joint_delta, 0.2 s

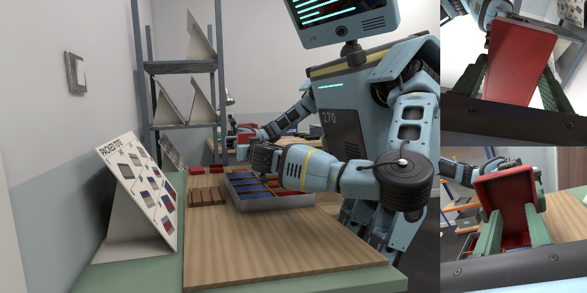R joints 56 35 -55 99 -44 44 -80, 443 -1 190, -4 100 0, 100 4 0, 31. L joints 54 40 -54 104 -43 39 -80, 441 24 192, 4 -100 0, 100 4 0, 64. Torso joints 490. Base. Camera 610 909 344, -8 -98 -16, -99 9 -5

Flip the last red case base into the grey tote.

R503491492499494490504500 L500500500500500500500495
